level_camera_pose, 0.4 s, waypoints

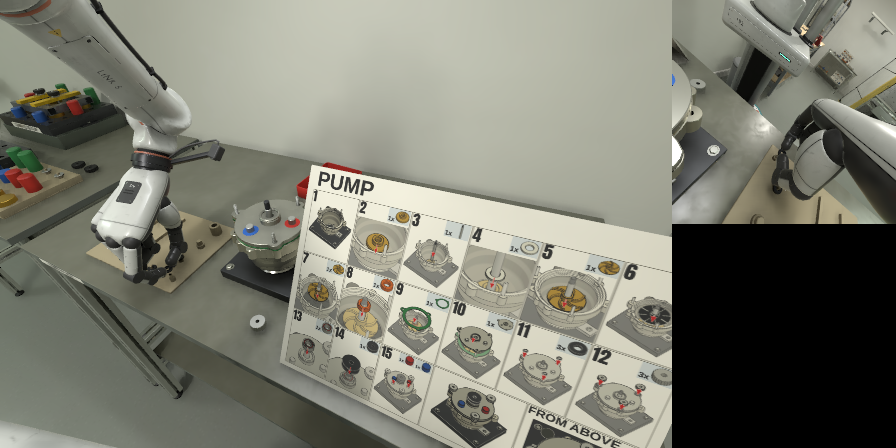R -346 429 401, -2 100 -6, -29 -6 -96, 1, tips 25 49 154, 26 80 157, 9 64 89, -14 60 80, -31 60 72. Camera 1321, -3 63 78, 100 5 0
R413607350498600494471494404001t500500500i500500500m500500500r500500500l500500500

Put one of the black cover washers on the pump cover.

R421584349498600494470494405000t501505498i501496498l501500500
